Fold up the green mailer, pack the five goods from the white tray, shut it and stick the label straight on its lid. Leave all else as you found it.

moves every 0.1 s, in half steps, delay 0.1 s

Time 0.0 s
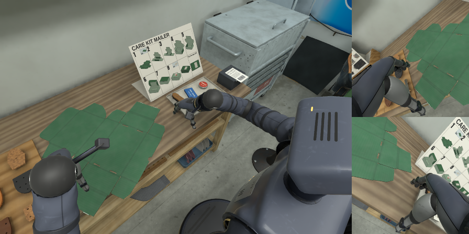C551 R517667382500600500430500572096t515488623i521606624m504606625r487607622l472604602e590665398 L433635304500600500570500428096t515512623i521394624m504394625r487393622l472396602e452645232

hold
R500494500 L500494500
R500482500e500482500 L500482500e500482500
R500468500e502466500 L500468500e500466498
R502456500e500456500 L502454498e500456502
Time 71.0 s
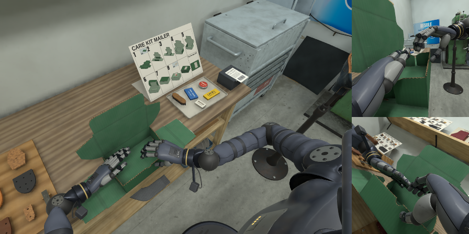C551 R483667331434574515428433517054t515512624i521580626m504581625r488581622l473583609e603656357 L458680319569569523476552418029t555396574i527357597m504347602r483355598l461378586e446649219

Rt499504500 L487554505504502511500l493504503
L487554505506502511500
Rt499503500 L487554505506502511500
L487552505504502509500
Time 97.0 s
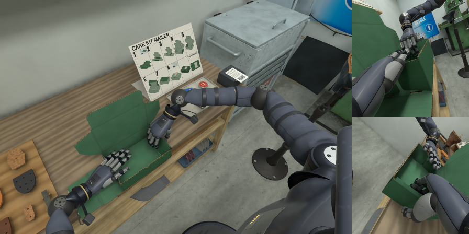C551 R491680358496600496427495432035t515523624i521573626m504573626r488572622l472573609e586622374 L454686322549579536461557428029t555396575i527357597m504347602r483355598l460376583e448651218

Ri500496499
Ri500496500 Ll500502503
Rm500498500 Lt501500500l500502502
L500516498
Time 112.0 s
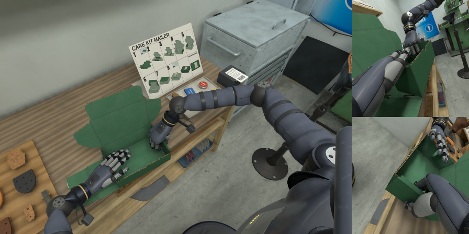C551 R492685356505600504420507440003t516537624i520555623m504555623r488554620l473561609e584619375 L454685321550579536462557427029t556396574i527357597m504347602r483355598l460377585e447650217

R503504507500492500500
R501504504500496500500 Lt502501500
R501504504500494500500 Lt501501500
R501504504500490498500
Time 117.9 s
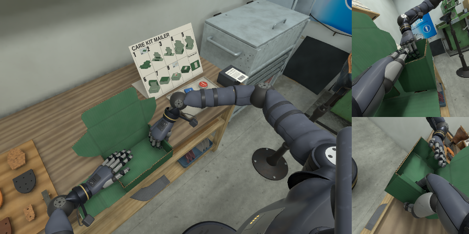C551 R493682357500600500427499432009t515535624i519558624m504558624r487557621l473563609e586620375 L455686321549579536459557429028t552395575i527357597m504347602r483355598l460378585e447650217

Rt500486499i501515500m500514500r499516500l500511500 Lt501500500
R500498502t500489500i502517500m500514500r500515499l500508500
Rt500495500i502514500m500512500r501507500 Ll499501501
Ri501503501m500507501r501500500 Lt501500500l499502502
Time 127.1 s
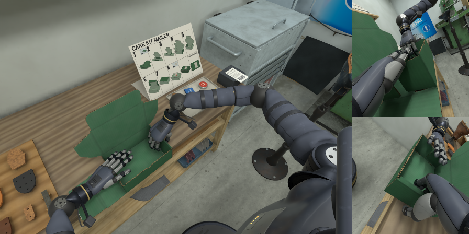C551 R493685357502600502425503434027t515526624i521568626m504568625r488567621l472569609e584620375 L454687322546580538456558431029t557397574i527357597m504347602r483355598l460377585e448651217

R500506498484498519500t501508498i500495499m500498500r500495500 Lt501501501l500501502
R502502500481500521500t501511497i500494498m500497499r500499500 Lt503501501
R502502500482500519500t500505499i500497500m500498500r500499500 Lt504502501l500501501
R502502500485500515500t500506498i500496499m500498499r500498499 Lt500501500l500504504
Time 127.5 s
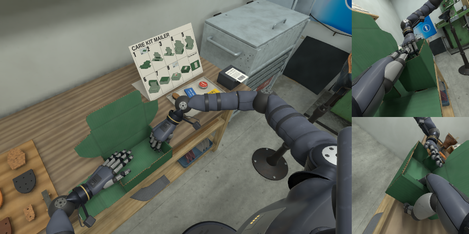C551 R492686356489599490426485434017t515533622i521564624m504565624r487564622l472564609e589626374 L454687322546580539456558431030t558397574i527357597m504347602r483355598l461377585e448651217

R500500500489500512500t501506499m500499500 Lt501501500l499501501
Rt502507499i500496499m500498500 Lt499500500
R496502501 Lt494497500l498498497
Rt501508498m500498500l500499500 Lt496498500l499499497
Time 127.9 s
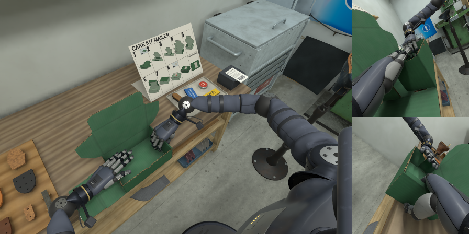C551 R493686356482597484428476435014t515533623i521562624m504563624r487563621l472564609e593630372 L454687322546580539456558432031t559398574i527357597m504347602r483355598l461379588e448651217

Rt501509498i500496500m500498500 Lt497499501l499499497
Lt501501501l499499497
Lt502501501l499499496
Rm500499500
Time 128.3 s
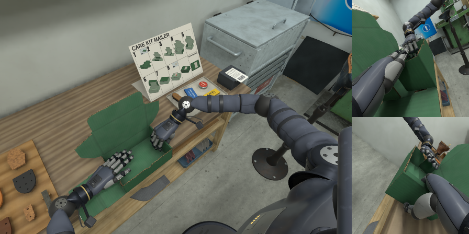C551 R493686356482597484428476435012t516534623i521560625m504561624r487562621l472564609e593630372 L454687322546580539456558432028t554396575i527357597m504347602r483355598l460379587e448651217

Rl500499500 Lt502501500l499499496
Rt501509497 Lt502501500l499499497
Lt502501501
hold
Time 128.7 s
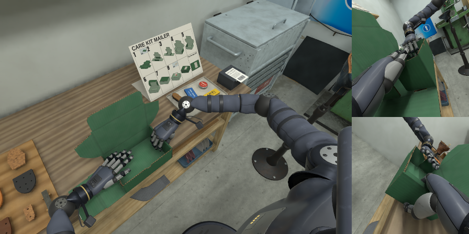C551 R493686356482597484428476435012t516534623i521560625m504561624r487562621l472564609e593630372 L454687322547580538457558431028t555395574i527357597m504347602r483355598l459377583e448651217

hold
R496500499501500496500 Lt502502501l500500501
R496498499506500491500 Lt502501501
R496496501512502484500t501510498i500497499m500498500 Lt502501501l501500501
R496494499517502479500i500496499e476462509 Ll501500501
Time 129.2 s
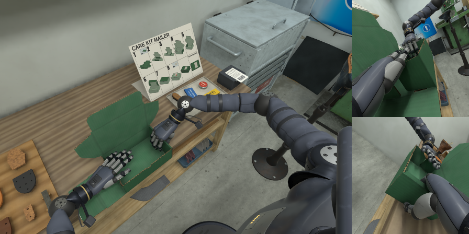C551 R493686356486598486427480434011t516534623i521560625m504561624r487562621l472563609e591629373 L454687322547580538457558431029t556396574i527357597m504347602r483355598l459377583e448651217

R494498499519500477500 Lt500501502l500500502
R494504499519500479500t501509497i499495499m500498499
R494506499516500483500t501510497m500497499 Lt501502502
R496504499511500488500 Lt500501501l500502502
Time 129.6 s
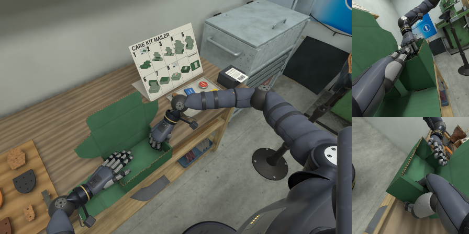C551 R493686357501600499426500433007t516536623i521558625m504559624r487562621l472563609e585622374 L454687322547580538457558431029t557397575i527357597m504347602r483355598l460376584e448651217

R496502499506500493500i500496499
R498502500t501510497 Ll500501502
Lt501500500l500501502
Rt501511496i500496499 Ll500501502
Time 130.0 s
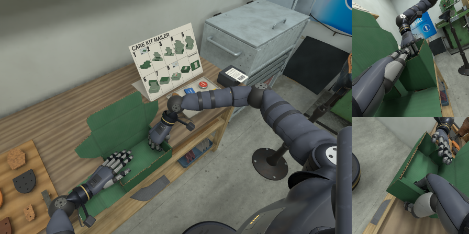C551 R493686357507600504426508434006t516537623i521557625m504558624r487562621l472563609e582620374 L454687322547580538457558431029t555396575i527357597m504347602r483355598l460377585e448651217

Lt501500500l500501501
Ll500501501
Lt502501500
L499512496497500495500t500500501
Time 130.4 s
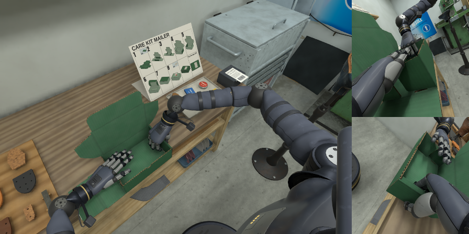C551 R493686357507600504426508434006t516537623i521557625m504558624r487562621l472563609e582620374 L454687322546580539456558432029t556396575i527357597m504347602r483355598l460378586e448651217

L499510494493500492500t501501500
L499510494t499500500l500499499
Rt500508497i500497499m500499500 Lt498499500l500499498
Rt500503499i500499500 Lt494497500
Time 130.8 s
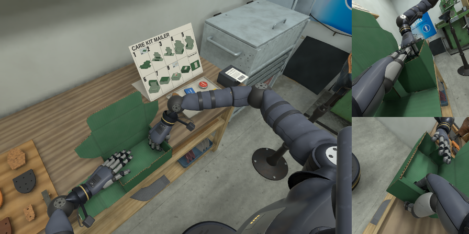C551 R493686357507600504426508434006t516537623i521557625m504558624r487562621l472563609e582620374 L454686321547580537457558431030t558397575i527357597m504347602r483355598l461378587e447651217

Rt500499500i500501500m500501500r500501500l500501500 Lt499499500l499500498
Rr500499500
Rr500498500l500499500 Ll499499497
Rt500499500i500502500m500502500r500499500l500501500 Lt499500500l499499497
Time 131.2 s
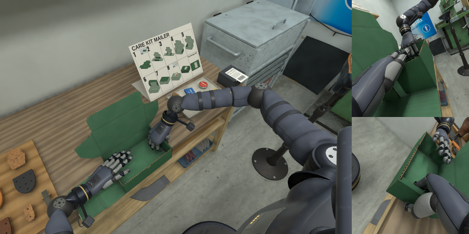C551 R492686357507600504426508434009t515535624i521558625m504559624r487563621l473564609e582620374 L454686321547580537457558431029t556396575i527357597m504347602r483355598l460378587e447651217

Ri500503500m500502500l500502500 Lt500500499l499499496
Rt500499500i500503500m500502500 Lt501500500l499498495
Rt500497500i500505501m500503500r500503500l500504500 Lt501500500l499498494
Ri500505501 Ll499497494
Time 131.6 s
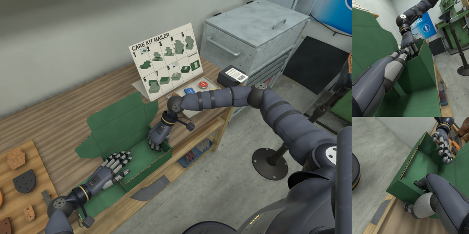C551 R492686357507600504426508434012t515534624i521560624m504561624r487561621l473565609e582620374 L454687321548580537457558430029t555396574i527357597m504347602r483355598l460377583e447651217

Ri500505501 Ll500500499
Ri500505501 Lt501501501l500501503
Ll501502504
Ll501502504
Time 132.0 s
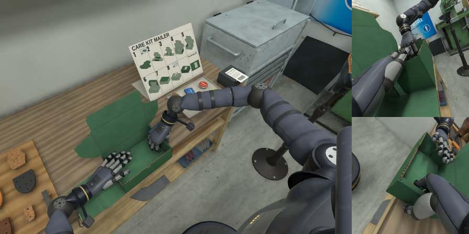C551 R492686357507600504426508433017t515531624i521563625m504564624r487564621l473568609e582620374 L454687321548580537458558430029t556396574i527357597m504347602r483355598l459375579e448651217

hold
Ll500501503
Lt499500500l500501502
Ll500502502
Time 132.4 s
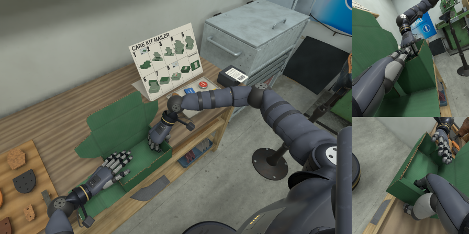C551 R492686357507600504426508433017t515531624i521564625m504564624r487564621l473568609e582620374 L454687321548580537457558430030t557397575i527357597m504347602r483355598l460376583e447651217

Lt499500500l500502502
Ll500500501
R500502502t500501500i500502501m500499500r500499500l500499500 Lt499499500l499500500
R500494500500500502500i500501501 Lt501500500l500502502
R502484498497500504500t500498501i500503501m500500501r500501501
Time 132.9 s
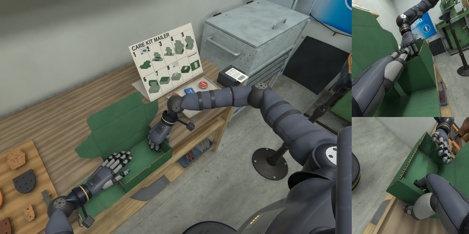C551 R493686357507600504426508433018t515531624i521564625m504564625r487564621l473568609e582620374 L454687321548580537457558430029t555396574i527357597m504347602r483355598l460376584e447651217

R507480495492500511500i501500500 Ll500502503
R512480492484500517500i500499499l500499500e538506504 Lt499500500
R517482487481500521500
R517482489481500523500m501498499r500499500
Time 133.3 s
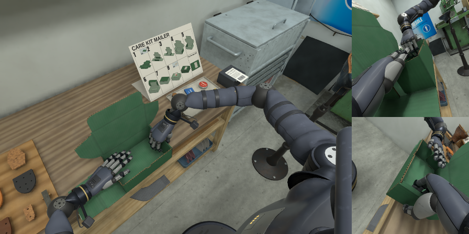C551 R494682355499600498426498433021t515530625i521565626m504565626r487565622l473567609e587621375 L454687321548580537457558431029t555396574i527357597m504347602r483355598l460378586e447651217

R514486491482500517500i500498500 Ll499500500
R509490494487500512500m501498499 Lt499500500
R505496497494500507500m500498499 Lt501500500
hold
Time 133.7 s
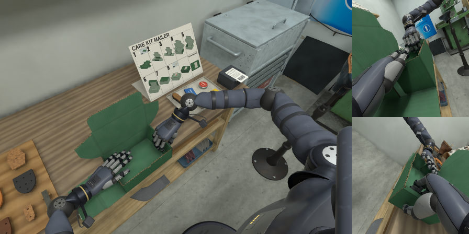C551 R496678352486598486427480434020t515529625i521564625m505565625r487565622l473567609e596624374 L454687321548580537457558431029t554396574i527357597m504347602r483355598l460377586e447651217

hold
Rt500505500i500499500m500499500r500495500l500496500
Rt500506500m499500500l500495500
Rt500506500i500499500r500499500l500495500
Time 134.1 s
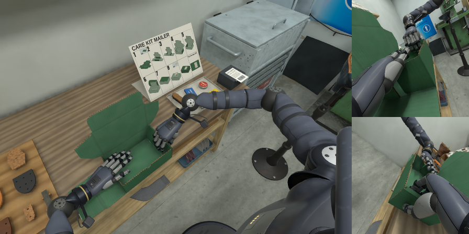C551 R496678352485598486427479434018t515531625i521564626m504564625r487563622l473564609e597625374 L454687321548580537457558431029t556396574i527357597m504347602r483355598l460377585e447651217

Rt500504499i500498500m500499500r501498499
Rt501510496i500495498m501497499r501497499l500499500 Lt499500501l500501500
Rt501516494i500492497m501496498 Ll501500500
Rt501516494i500492497r500497499l500499500 Lt500500501
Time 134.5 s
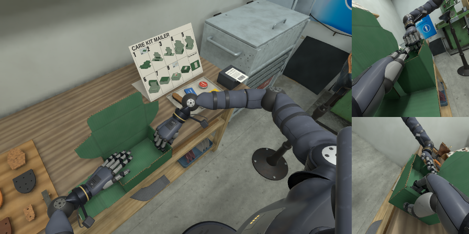C551 R497678352485598486427479434012t515535624i521561625m504562625r488561622l473562609e597625374 L454687321548580537457558431029t556396574i527357597m504347602r483355598l460378585e447651217

Rm500498499r500497499l500498500 Lt501501500l500501501
Rt501512496i500495499 L500506500l499501501
Rt501511496m500498500l500497499 L500490500t498499500
L500470500498498498500
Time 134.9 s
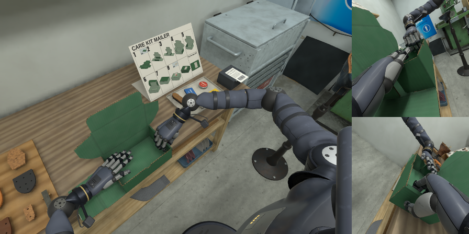C551 R497678352485598486427479434007t516538623i521559624m504560624r488560621l473561609e597625374 L454686321548580537457558430030t558397574i527357597m504347602r483355598l460377585e447651217

Rt501511496l501497499 L509444506498492502500t499499500
Ri499493498m500498499l501499500 L520424510497488504500t501500500
L530416514497484505500e477458473
Rt500511497 L535414520496480507500
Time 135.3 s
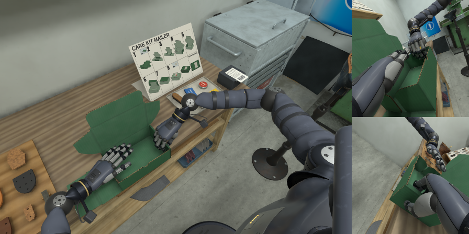C551 R496678352485598485427479434006t516539623i521560625m504560624r488559621l473559609e597625374 L457674323544581538461556426029t556396575i527357597m504347602r483355598l460378585e445647213

L537416520496478509500t499500500
Rm500498500 L535420520496478507500
Rt500511496i500492498m500497499 L528436514499482506500
Rm500496499 L520456510499488504500
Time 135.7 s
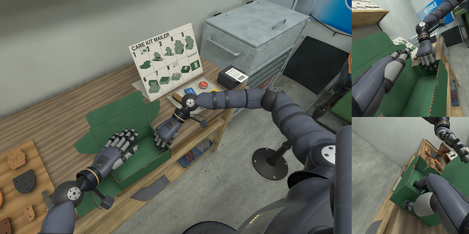C551 R496678352485598485427479434006t516539623i521560625m504560624r488559621l473560609e597624374 L464656327532585542470551419029t555396574i527357597m504347602r483355598l460378585e439636210

L509478504
hold
L500500500500500500500
hold
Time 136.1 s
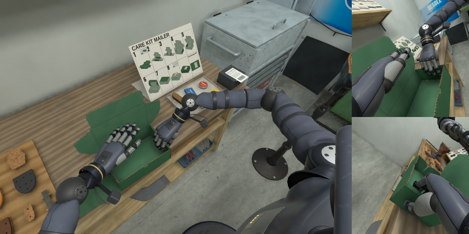C551 R496678352485598485427479434005t516539623i521559625m504559624r488559621l473559609e597624374 L466652328529586543473550418029t555396574i527357597m504347602r483355598l460378585e438631210

hold
hold
R500500500
hold
R500498498
hold
Rt499511496i499492497m500496498l500499500
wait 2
Lt503502501i500502502
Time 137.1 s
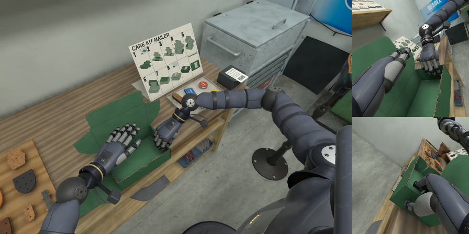C551 R496678352485598485427479435005t516539623i521559625m504559624r488559621l473559609e597624374 L466652328529586543473550418029t555396574i527357597m504347602r483355598l460378586e438631210

Lt519519511i498510510m500506506r500502502
Rm500496498l501498499 Lt521547530i496518517m500517514r502511510l502502503
Lt499575543i495526520m500533519r503521517l506508509
Lt456588538i496526516m500533515r504527518l510514514
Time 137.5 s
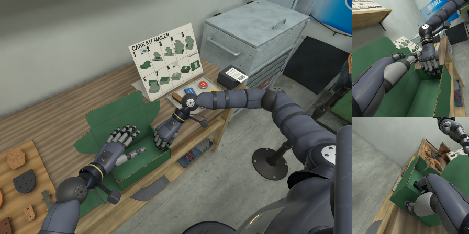C551 R496678352485598485427479434005t515539623i520559625m504559624r488559621l473559609e597624374 L466652328529586543473550418047t577427595i524370611m504360613r484363605l461379587e438631210

Lt445569520i498519510m500523508r503521511l510515513
Rt499511496l500499500 Lt461539503m500514503r502516507
Lt482518497r501509503
Lt490507498
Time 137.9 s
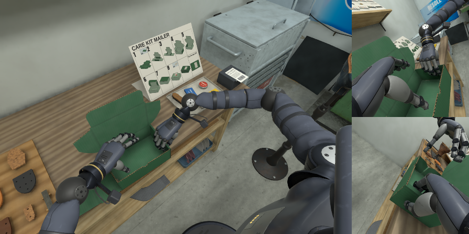C551 R496678352485598485427479434005t515539623i520559625m504558624r488558621l473558609e597624374 L466652328529586543473550418096t523508625i521393624m504391625r487390621l472397603e438631210

L503504507498498500500t494497500i500501500m500502500r500507500l500501501
L508512520496494497500t496490502i500504501m500502500
L515520536495490493500t499494501i500503501m500504500r500503500l500503502e497498534
L522528552491486492500t499495500i500508501m500511500r500506500l500504502e498498549
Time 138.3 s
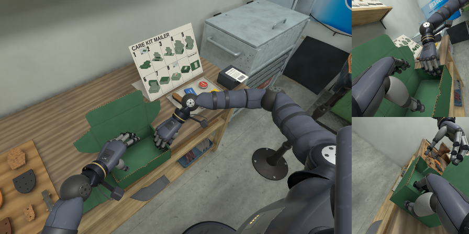C551 R496678352485598486427479434005t515539623i520559625m504558624r488558621l473558609e597624374 L467654331529586542476549416094t515505625i521396625m504395625r488398621l472400604e438632212

L526532559489482492500t500490500i500514501m500512500r500513500l500509504
L526534561490482490500t500490500i500512500m500512500r500513500l500509503
Rm501495498 L523534554492484490500t500490500i500510500m500512500r500513500l500510502
L520534543495488495500t500489500i500510500m500512500r500512500l500512501
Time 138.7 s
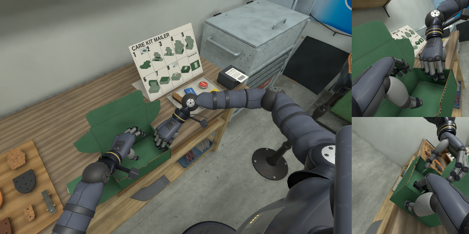C551 R496678352485598486427479434005t515539623i520559625m504558624r488558621l473558609e597624374 L472661344531587539490544411070t515495625i521411626m504409625r488411621l472410609e438633224

L516548532496492497500t500490500i500511500m500512500r500505500l500506500
L515568524t500498500i500500499m499500500r500502500l500502500
L516570520t500492499i500503500m500502500r500503500l500502500
L517552518t500502500i500501500
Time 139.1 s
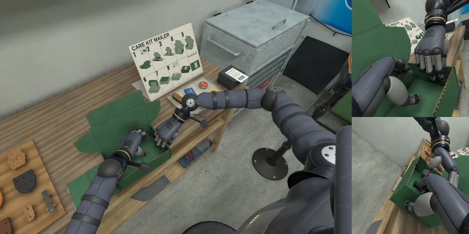C551 R496678352485598486427479434005t515539623i520559625m505558624r488558621l473558609e597624374 L476673351531587538495542409052t515486625i521419625m504419625r488419621l472418609e442639232

L519536516t500496500i500505500m500504500
L521526517t500501500m500503500
L518522514t500494499i500503500m500501500
L512518513t500500499i500501500m500501500
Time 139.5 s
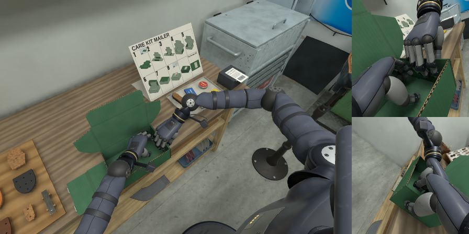C551 R496678352485598486427479434005t515539623i520559625m505558624r488558621l473558609e597624374 L480681354531587538495542409045t515483625i521423625m504423625r488422621l472421609e445644236

L508516510t500501500
L507516506i500499500
L504514501
L504514501t500503501
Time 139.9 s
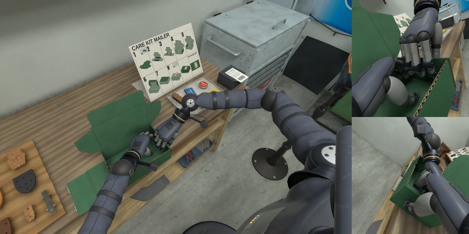C551 R497679352485598486427479434005t515538624i520558625m505558624r488558621l473558609e597624374 L481683356531587539495542409042t515481624i521424625m504423625r488422621l472421609e447646238

Lt500504501
Lt499505501
hold
Lt499506501
Lt499507501i501499500
R500500502
Lt499508501i501498500
Rl500501500
hold
Rt500508498i500496499m500497499 Lt498509501
Rt500501500i500499500m500499500l500499500 Li500497501
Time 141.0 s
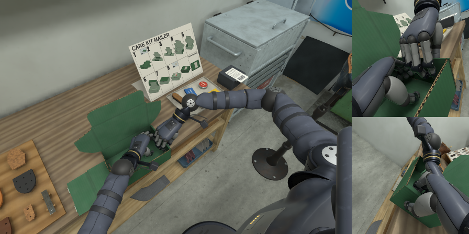C551 R497678352485598486427479435006t515537624i520559625m505558624r488558621l473559609e597625374 L481683356531587539496542409042t516481624i521424625m504423625r488422621l472421609e447645239

Rt500499500i500501500m500501500r500501500l500501500 Lt498510501
Rt500498500i500502500m500503500r500503500l500502500
Rt500498500i500503500m500503500r500504500l500503500 Lt498511500
R500502502m500502500 Li501496500
Ri500500499m500499500 Lt498512500
Rt500498500i500499500m500500501l500504500 Li501495500
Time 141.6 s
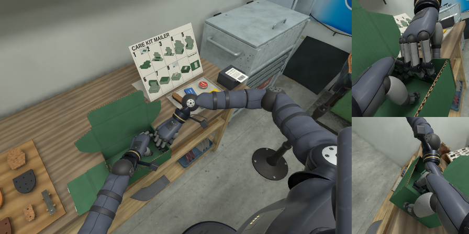C551 R496678352485598486427479434012t515534624i520562625m505561624r488562621l473561609e597625374 L481683357531587539496542410042t515481624i521425625m504423625r488422621l472421609e447646239

R500494500t500496500i500502501m500502501r500502501l500505500
R502474500t500496500m500503501 Lt498512500i501494500
R501458504500500498500t500495500i500504500m499505500r500504500l500504500 Lt498513500
R498456508503502495500r500503500
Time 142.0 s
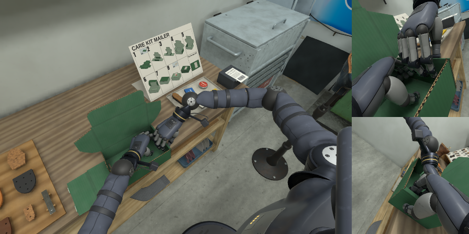C551 R497675352485598486427479434017t515530624i520563626m505563625r488564622l473566609e597624375 L481683357531587539496542409042t516481624i521425625m504423625r488422621l472421609e447646239

R494462511508506491500t500495500i501505500m500506500r500505500l500505500
R490464516513508486500 Lt497514501i501493501
R490466518514510481500t500496500i500505500m500504500r500504500l500505500
R492472517514510482500t500497500i500503500 Lt497515501
